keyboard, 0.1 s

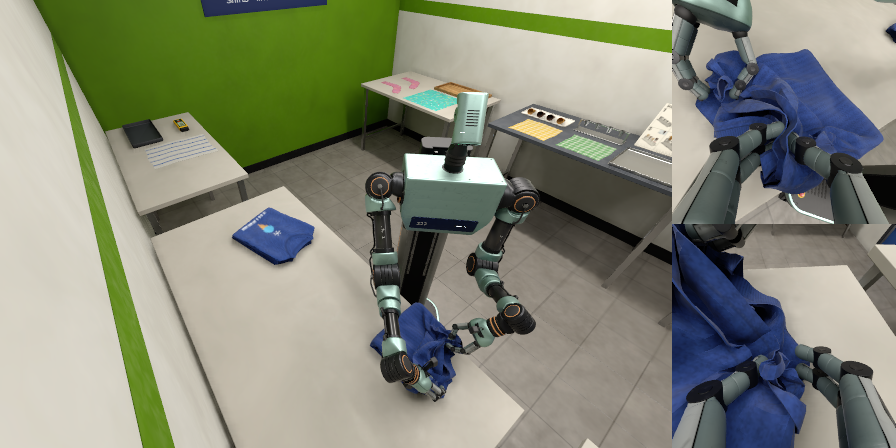R 317 1063 400, 64 76 9, 37 -20 -91, 28, tips 0 -25 146, 12 20 147, -12 20 146. L 390 1008 515, -70 72 4, -14 -19 97, 0, tips 0 8 143, 12 -7 145, -12 -9 146. Base. Camera 1895, 0 67 75, 100 0 0

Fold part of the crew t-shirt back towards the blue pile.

R> d1 s2 z12 thumb 0 -2 0 index 0 1 0 middle 0 1 0
